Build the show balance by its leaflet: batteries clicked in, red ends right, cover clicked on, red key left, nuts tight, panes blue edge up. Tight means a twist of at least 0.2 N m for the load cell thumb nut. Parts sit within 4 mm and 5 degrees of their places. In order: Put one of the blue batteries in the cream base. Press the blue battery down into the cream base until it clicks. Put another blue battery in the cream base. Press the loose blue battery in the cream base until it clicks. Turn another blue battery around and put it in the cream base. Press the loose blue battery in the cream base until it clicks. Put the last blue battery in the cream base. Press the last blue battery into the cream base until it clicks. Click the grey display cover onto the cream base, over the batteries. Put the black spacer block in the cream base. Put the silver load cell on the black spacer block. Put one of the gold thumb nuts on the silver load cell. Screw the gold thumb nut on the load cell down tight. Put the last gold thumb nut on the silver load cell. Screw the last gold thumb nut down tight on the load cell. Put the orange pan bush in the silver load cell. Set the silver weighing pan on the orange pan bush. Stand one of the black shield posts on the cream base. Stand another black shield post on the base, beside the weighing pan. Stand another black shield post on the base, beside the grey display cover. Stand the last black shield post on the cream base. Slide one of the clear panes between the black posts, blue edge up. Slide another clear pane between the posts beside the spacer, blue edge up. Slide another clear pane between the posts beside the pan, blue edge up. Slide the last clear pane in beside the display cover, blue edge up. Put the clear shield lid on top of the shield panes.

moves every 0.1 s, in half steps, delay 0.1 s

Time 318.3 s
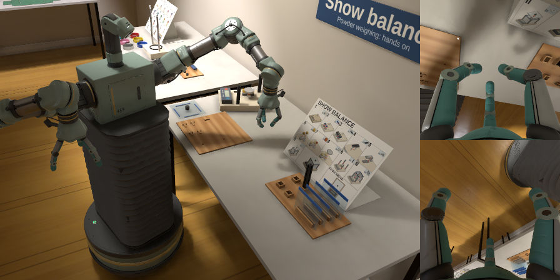C536 R397690484500600500576500565142t500418647i571541647m429541647e331652479 L570715586500600500595500468035t500526646i522488646m478487647e531630639

B556489500
B558489499
B559489499
B558489500
B557489500
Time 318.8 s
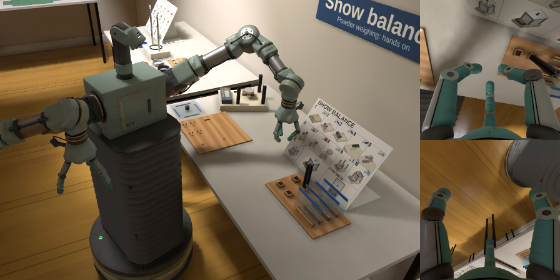C536 R413690456500600500576500565142t500418647i571541647m429541647e346652452 L585715558500600500595500468035t500526646i522488646m478487647e546630612

B554489500
B551490500
B546491500
B540492500
B533494500
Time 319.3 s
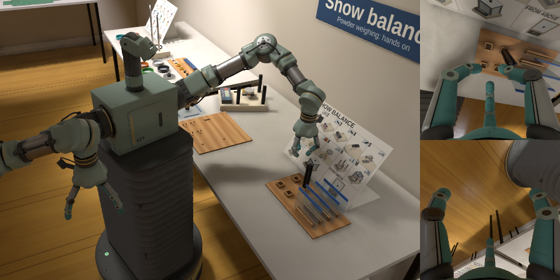C536 R426690433500600500576500565142t500418647i571541647m429541647e359652429 L598715535500600500595500468035t500526646i522488646m478487647e559630589

B527495500
B519496500
B511498500
hold
hold
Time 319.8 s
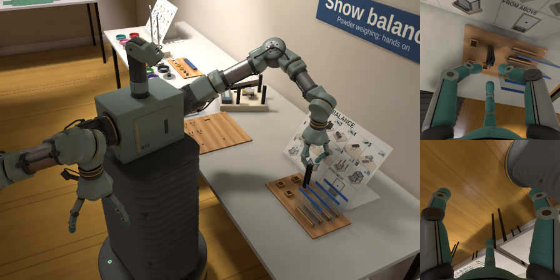C536 R430690425500600500576500565142t500418647i571541647m429541647e363652421 L603715527500600500595500468035t500526646i522488646m478487647e563630581

hold
hold
hold
L499498498
hold
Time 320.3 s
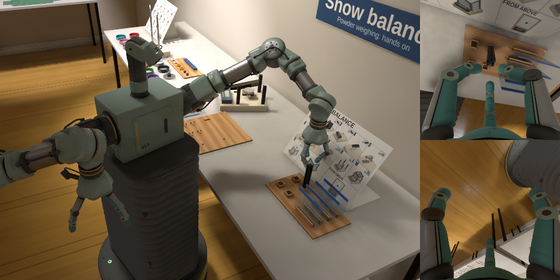C536 R430690426500600500576500565142t500418647i571541647m429541647e363652421 L603715528500600500595500468035t500526646i522488646m478487647e564630581

hold
hold
hold
hold
L504514505500498500500
L509530507500496500500
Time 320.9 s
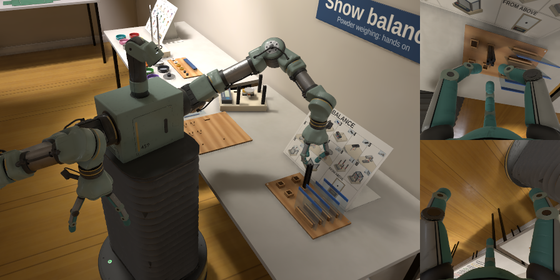C536 R430690426500600500576500565142t500418647i571541647m429541647e363652421 L603715528500600500595500468035t500526646i522488646m478487647e564630581

L512550509
L509560507500496500500
L504566505
L501566504
L499566503
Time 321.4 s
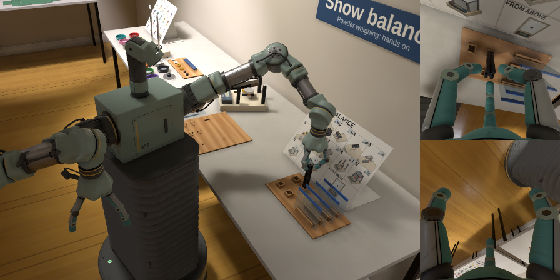C536 R430690426500600500576500565142t500418647i571541647m429541647e363652421 L605727529500600500596500470035t500526646i522488646m478487647e567637579

L498566501
L496558501
L498548501
L499528503
hold
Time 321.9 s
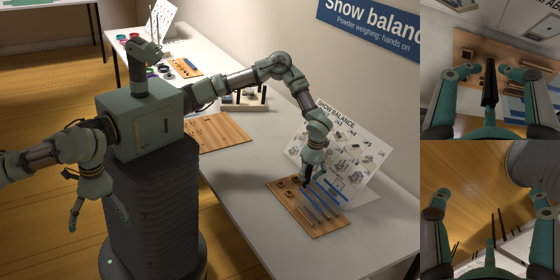C536 R430690426500600500576500565142t500418647i571541647m429541647e363652421 L605740529500600500595500470035t500526646i522488646m478487647e570643577

hold
Lt500497501i497501501m504502500
Lt500489501i490505501m510506500
Lt500489500i490505500
Lt500496499i494503498m506504498
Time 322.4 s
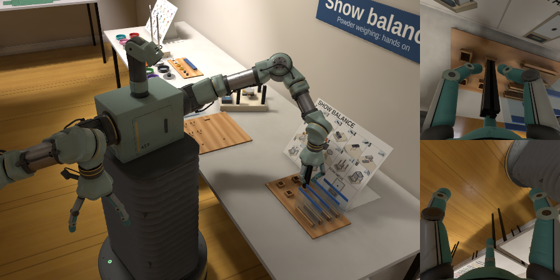C536 R430690426500600500576500565142t500418647i571541647m429541647e363652421 L605741529500600500596500470024t500519647i518490647m483490647e570643577

Lt500493497i491505495m510506495
Lt500491495i488507493m513507493
Li490506495m512506494
hold
hold
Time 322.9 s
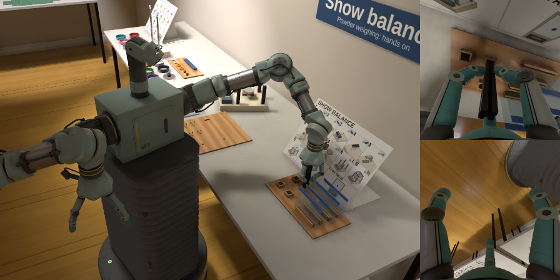C536 R430690426500600500576500565142t500418647i571541647m429541647e363652421 L605741529500600500596500470017t500517646i514491646m487492646e570643577

L498486501i490507495m510507495
L498474501
L498462501
L496458501
L496458501
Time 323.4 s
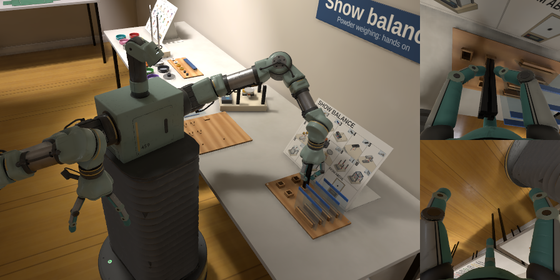C536 R430690426500600500576500565142t500418647i571541647m429541647e363652421 L605737529500600500596500471017t500517646i514492646m486492647e569640578

L496462501
L498474501
hold
hold
hold
